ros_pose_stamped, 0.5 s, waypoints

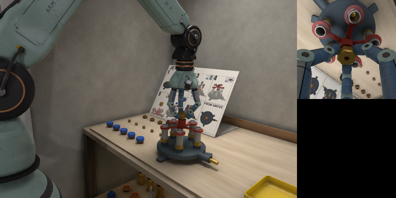R 475 -48 154, -1 0 -100, -34 94 1, 26, tips 0 -21 146, 18 10 146, -18 11 146. Camera -91 -538 379, 63 74 -23, 76 -65 0
pose: {position: {x: 0.4748, y: -0.0483, z: 0.1541}, orientation: {x: 0.172, y: -0.985, z: -0.003, w: 0.004}}
gripper: {position: 0.0255}
thumb: {thumb_x: 0.0000, thumb_y: -0.0208, thumb_z: 0.1464}
index: {index_x: 0.0178, index_y: 0.0101, index_z: 0.1457}
middle: {middle_x: -0.0179, middle_y: 0.0112, middle_z: 0.1463}

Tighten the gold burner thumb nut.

pose: {position: {x: 0.4746, y: -0.0482, z: 0.1539}, orientation: {x: -0.332, y: -0.943, z: 0.001, w: 0.002}}
gripper: {position: 0.0105}
thumb: {thumb_x: 0.0000, thumb_y: -0.0054, thumb_z: 0.1398}
index: {index_x: 0.0006, index_y: 0.0007, index_z: 0.1366}
middle: {middle_x: 0.0006, middle_y: -0.0013, middle_z: 0.1357}
